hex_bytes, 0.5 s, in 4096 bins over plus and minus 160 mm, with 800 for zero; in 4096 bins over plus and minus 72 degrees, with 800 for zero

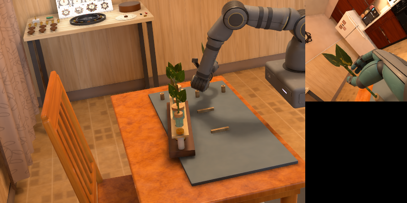R 160 707 1821, -30 4 95, 96 0 30, 18, tips 12 24 104, 18 55 105, 3 54 105. Base. Camera 845, -5 43 90, 99 11 0

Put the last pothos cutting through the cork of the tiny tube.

7EE80181C800800800C73800800800800800800800800800800800800
